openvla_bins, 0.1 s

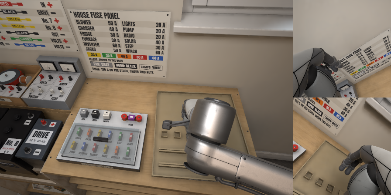R 133 93 571, 3 65 76, 13 -76 64, 69, tips 12 8 134, 26 93 136, 7 94 135, -11 43 71. L -242 -268 359, 3 65 76, -2 76 -65, 104, tips 9 10 133, 25 -112 135, 7 -113 135, -11 -113 131. Base. Camera 711, -3 -65 -76

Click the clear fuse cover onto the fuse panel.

135 128 128 128 128 128 191 127 125 128 128 131 128 128 131 128 128 128 128 128 128 128 128 128 128 255 128 128 128 128 128 128 128 128 128 128 128 128 128 128 128
